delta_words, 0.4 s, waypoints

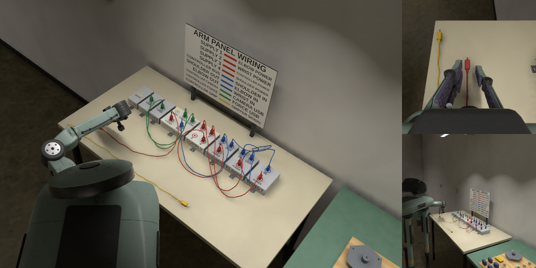R -400 1513 1418, -49 77 42, 65 0 76, 28. Base. Camera 1586, 4 74 67, 100 -6 0

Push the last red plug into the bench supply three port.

R left 16 down 25 away 9 B500500500
